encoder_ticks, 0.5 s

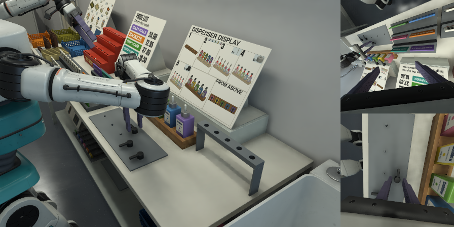R joints 73 50 -84 112 -102 88 -9, 415 -209 857, 0 0 -100, 94 -33 0, 38. L joints 92 55 -74 91 -67 74 -164, 540 174 1090, 21 -60 -77, 41 77 -48, 128. Torso joints 365. Base. Camera -177 -895 1445, 66 55 -51, 64 -77 0
2884,2613,1095,3322,885,3049,1949,38,3090,2671,1208,3088,1281,2893,187,128,365,0,0,2048

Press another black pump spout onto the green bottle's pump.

2870,2610,1087,3314,870,3035,1946,36,3090,2671,1208,3088,1281,2893,187,128,365,0,0,2048
